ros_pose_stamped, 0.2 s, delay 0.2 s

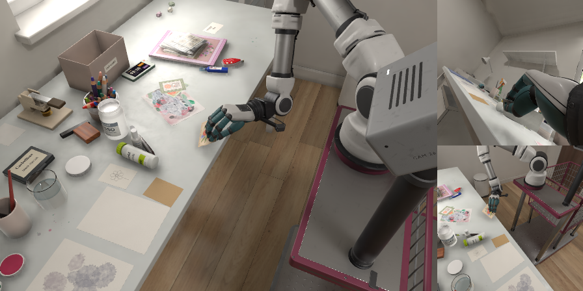R 673 -30 60, 50 66 -56, 34 44 83, 0, tips 15 40 124, 21 52 125, 4 50 125, -13 47 122. Camera 378 582 764, 28 -62 -74, -91 -41 0
pose: {position: {x: 0.6726, y: -0.0296, z: 0.0604}, orientation: {x: 0.283, y: 0.837, z: 0.444, w: 0.148}}
gripper: {position: 0.0000}
thumb: {thumb_x: 0.0152, thumb_y: 0.0396, thumb_z: 0.1237}
index: {index_x: 0.0208, index_y: 0.0517, index_z: 0.1254}
middle: {middle_x: 0.0036, middle_y: 0.0502, middle_z: 0.1248}
ring: {ring_x: -0.0128, ring_y: 0.0472, ring_z: 0.1218}

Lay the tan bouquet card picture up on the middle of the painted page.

pose: {position: {x: 0.6794, y: -0.0333, z: 0.0676}, orientation: {x: 0.284, y: 0.836, z: 0.445, w: 0.149}}
thumb: {thumb_x: 0.0162, thumb_y: 0.0481, thumb_z: 0.1217}
index: {index_x: 0.0203, index_y: 0.0465, index_z: 0.1234}
middle: {middle_x: 0.0038, middle_y: 0.0492, middle_z: 0.1241}
ring: {ring_x: -0.0126, ring_y: 0.0460, ring_z: 0.1212}
